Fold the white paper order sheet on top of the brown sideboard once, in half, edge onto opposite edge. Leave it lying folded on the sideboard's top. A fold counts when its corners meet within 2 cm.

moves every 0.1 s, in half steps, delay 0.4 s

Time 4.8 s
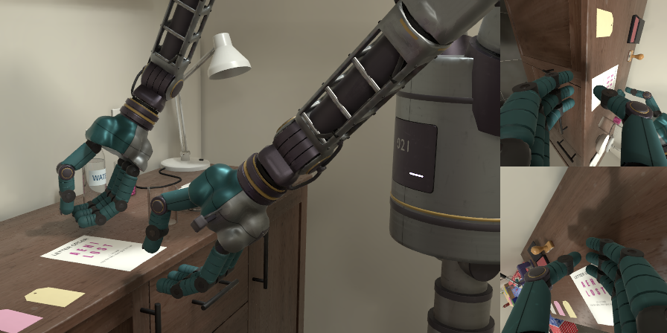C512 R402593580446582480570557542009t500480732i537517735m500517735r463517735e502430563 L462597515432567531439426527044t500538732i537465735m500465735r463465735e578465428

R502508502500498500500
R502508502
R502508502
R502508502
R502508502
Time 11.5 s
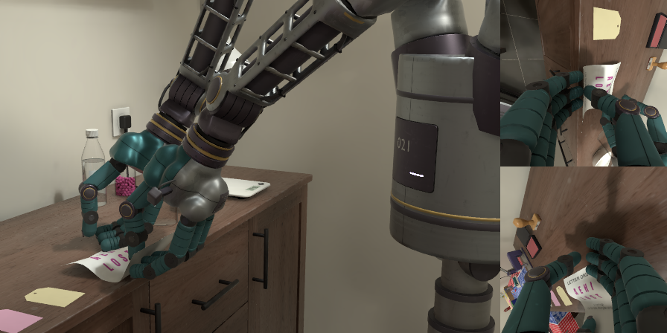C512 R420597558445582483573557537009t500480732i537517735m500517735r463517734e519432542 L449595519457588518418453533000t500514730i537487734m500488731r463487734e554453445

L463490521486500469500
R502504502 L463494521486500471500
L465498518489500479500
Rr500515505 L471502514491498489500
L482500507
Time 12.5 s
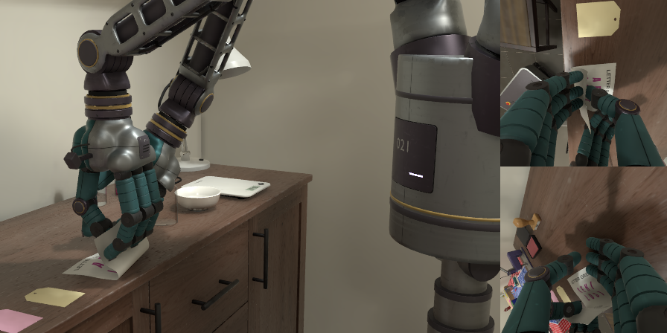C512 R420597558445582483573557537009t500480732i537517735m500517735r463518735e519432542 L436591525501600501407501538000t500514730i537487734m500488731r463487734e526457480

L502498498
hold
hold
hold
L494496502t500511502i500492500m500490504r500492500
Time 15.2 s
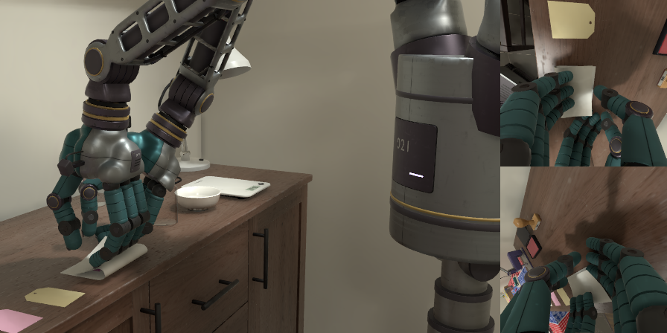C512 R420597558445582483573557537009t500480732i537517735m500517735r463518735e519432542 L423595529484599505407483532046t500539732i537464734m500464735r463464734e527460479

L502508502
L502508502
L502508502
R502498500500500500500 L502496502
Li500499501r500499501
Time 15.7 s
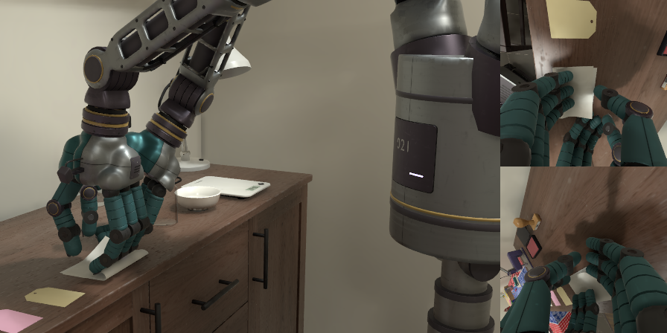C512 R420597558445582483573557537009t500480732i537517735m500517735r463518735e519432542 L423598529484599505407483532046t500539732i537464734m500464735r463464734e526462480

R502500502
Rr500510503
L502498500
Rr500509502
R502498502r500508502
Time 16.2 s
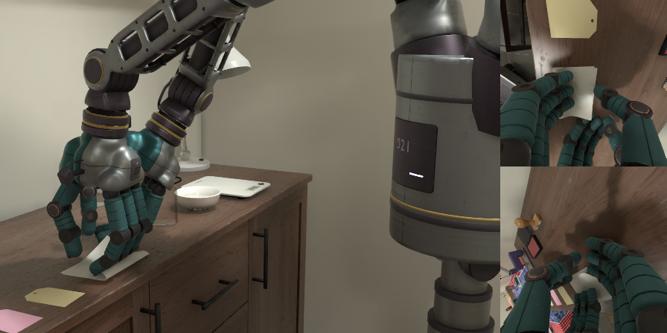C512 R420596558445582482574557536009t500480732i537517735m500517735r463521736e518431543 L423599529484599505407483532046t500539732i537465734m500464734r463465734e526462480

R502490502 L502500502i500499500
R495484510r500507502 L502500500503500508500r500499500
R482484527r500503501 L504498500505500518500
R472470538r500496499 L506496496508500528500
R475444542r500492497 L508494495510500533500
R482428537r500492497 L510494497512500533500r500498501
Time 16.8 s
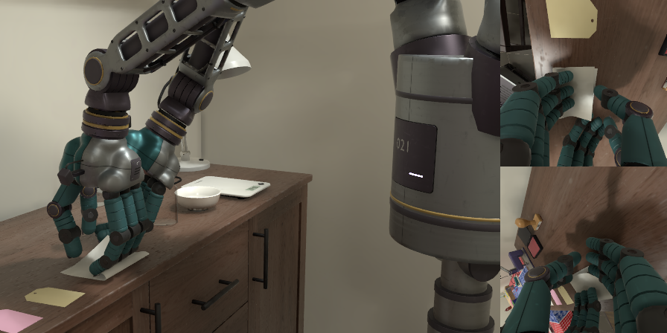C512 R419595559445582483574557537009t500479732i537517735m500517735r463527737e518430543 L423598529482598506407482532046t500539732i537465734m500464734r463465734e527461479

R492430531 L512494497512500531500
R496438526r500497499 L512496497510500527500e531500458
R501438522 L512496499510500525500r500498501e542540443
R507438522r500499500e501470518 L512498501512502527500e559580428
R513434521e508442536 L512498497512500529500e571606423
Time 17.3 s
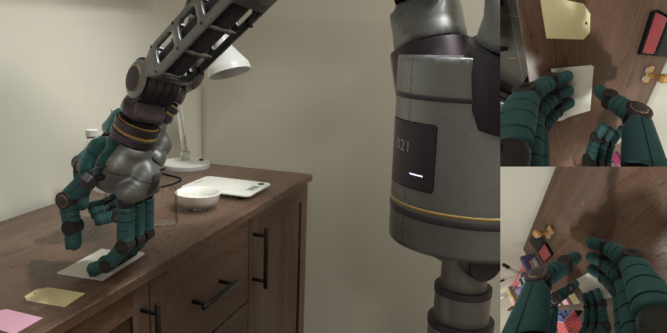C512 R414580569445582483573557537009t500480732i537517735m500517735r463519735e515418552 L424597529454588514417452528046t500538732i537464735m500464734r463465734e536454465

R518426523 L510498497512500531500e581626428
R518420527 L508498499510500529500e588636438
R513432521 L504500500507500522500r500497501e564604464
R511452517 L500504498r500497501
R503476508 L498508500m500498501r500496501
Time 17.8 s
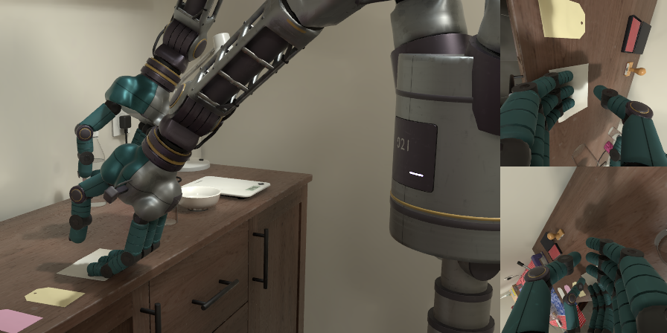C512 R416565574445581483573557537009t500480732i537517735m500517735r463518735e519401560 L426595528437575521429434524045t500538732i537465734m500465734r463466734e551471448

hold
R500498500
Lm500497501
L498506500i500497501
Lr500495501
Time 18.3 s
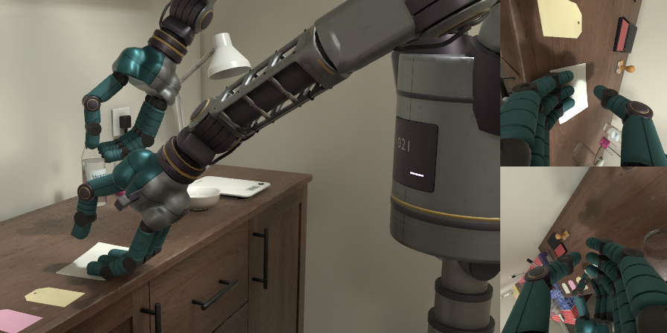C512 R418554577445582483573557537009t500480732i537517735m500517735r463518735e522390567 L426595528432570523434428522044t500538732i537466734m500466734r463465735e558480443

L500496500
L500476500
L502458504i500499500m500498500r500496500
L505452516i500501499m500500499r500501499
L508468532m500501499r500503499
R502498502 L509490551
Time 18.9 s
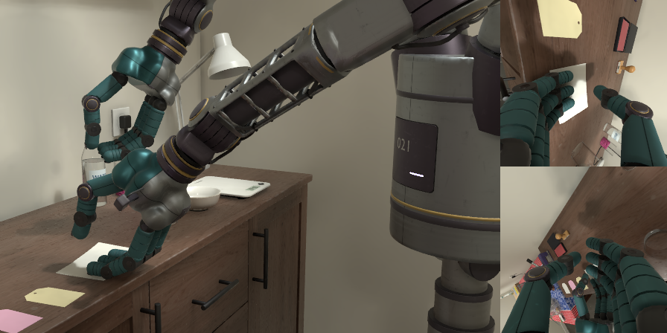C512 R418554578445582483573557537009t500480732i537517735m500517735r463518735e522390567 L426594528432570523434428522046t500538732i537464735m500464735r463463735e558480443

L507512550m500501500r500502500
L504532536
L503540516
L504536504
L504522500
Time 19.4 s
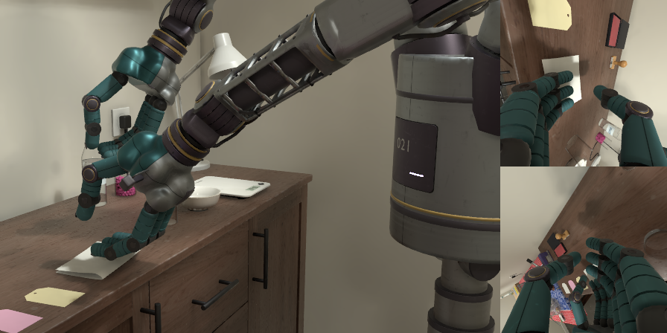C512 R418554578445582483573557537009t500480732i537517735m500517735r463518735e522390567 L427587536431568523435427522046t500538732i537464734m500464734r463463735e556480444

L504510500
Li500497501m500497501
Lm500496501r500496501
Li500496502m500495501r500495501
Li500495502m500495501r500494501
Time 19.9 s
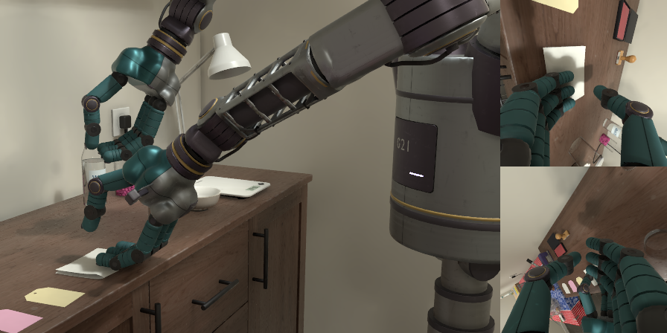C512 R418554578445582483573557537009t500480732i537517735m500517735r463518735e522390567 L428595539431569523435427522043t500538732i537467734m500467734r463467734e556485446

Rt500495500i500506500m500506500r500505500 L502496500m500494501r500493501
Rt500489500i500511500m500511500r500511500 L502474500i500495501
Rt500484500i500516500m500516500r500516500 L502446496500500500500m500495501r500494501
Rt500484500i500515500m500515500r500515500 L501420490500500494500i500500499m500500501r500499500
L501412484497500486500i500502499m500502500r500503500e472372508
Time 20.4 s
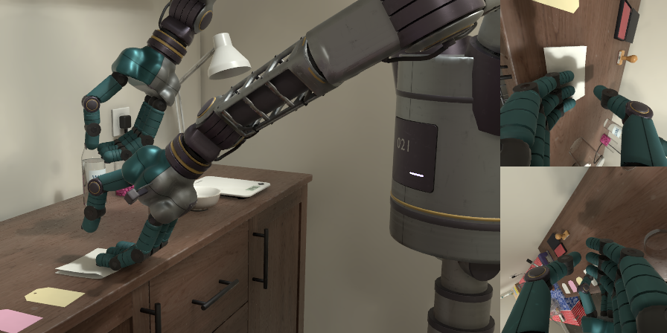C512 R418554578445582483573557537012t500479732i537519735m500519735r463519735e522390567 L428594539432569523434428523045t500538732i537465735m500465734r463466734e555484447

L501418480495500478500m500503499
Rt500498500 L498424474492500474500
L498428468490500475500e464346555
L497428462490500477500e484392537
L501428456492500474500e494432524
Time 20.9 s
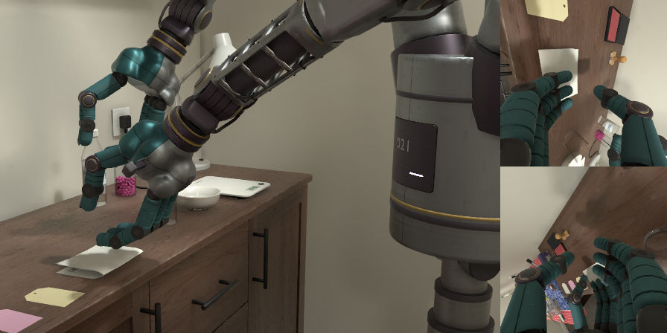C512 R418554577445582483573557537048t500461732i537537735m500537735r463537735e522390567 L428579536436573522430432523047t500538732i537463735m500463735r463462735e552460447

L503426450492500472500e495442522
L503434454492502474500e494454522
L500448466493502480500e493472518
L501466480495500488500
hold
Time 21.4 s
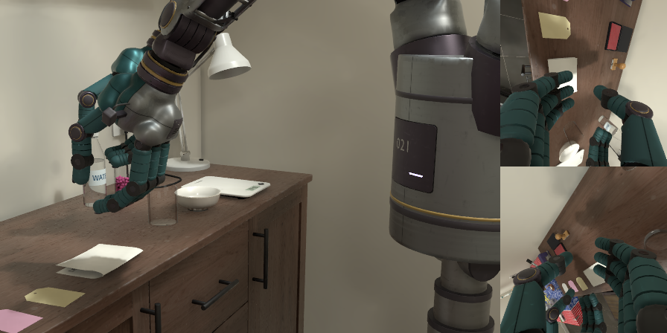C512 R418554578445582483573557537049t500460732i537537735m500537735r463537735e522390567 L429560524455588515416452527046t500538732i537464735m500464734r463464735e549433454

hold
L500496500
hold
hold
hold
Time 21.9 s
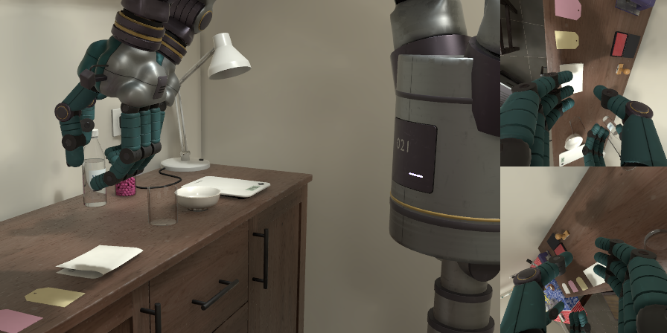C512 R418554578445582483573557537049t500460732i537537735m500537735r463537735e522390567 L429554519464592513412461529046t500538732i537464735m500464734r463464735e549428456

R504496500 L502494502
hold
R502496500
hold
L502496500
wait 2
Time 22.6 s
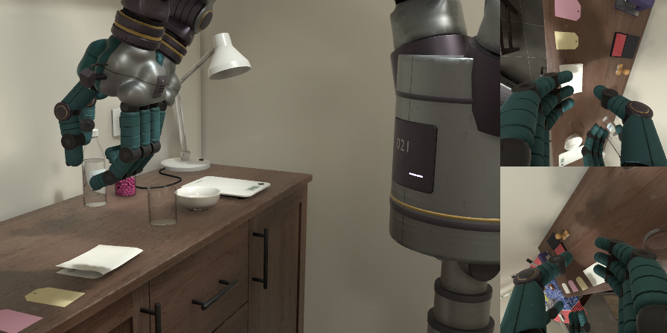C512 R418554577445582483573557537049t500460732i537537735m500537735r463537735e522390567 L429553519463592512412461529046t500538732i537464735m500464734r463464735e549428456

hold
hold
hold
hold
hold
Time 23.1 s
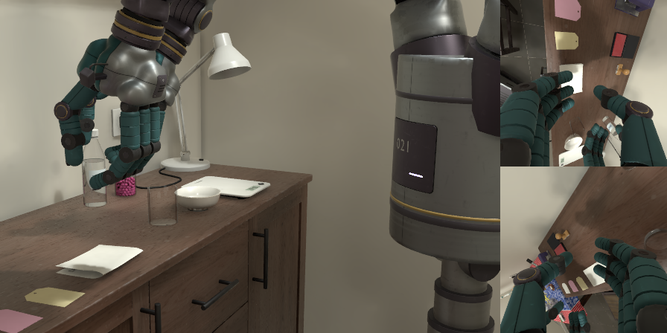C512 R418554577445582483573557537049t500460732i537537735m500537735r463537735e522390567 L429553519463592512412461529046t500538732i537464735m500464734r463464735e549428456

hold
hold
hold
hold
hold
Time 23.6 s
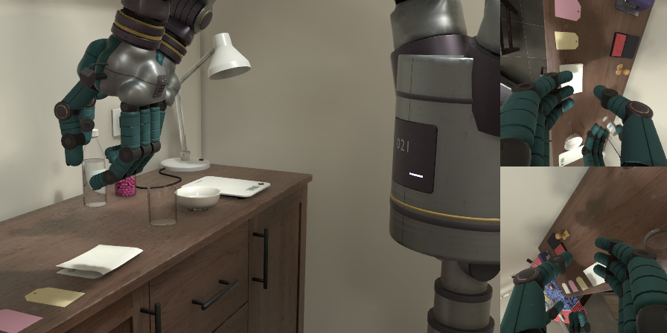C512 R418554577445582483573557537049t500460732i537537735m500537735r463537735e522390567 L429553519463592512412461529046t500538732i537464735m500464734r463464735e549428456

done
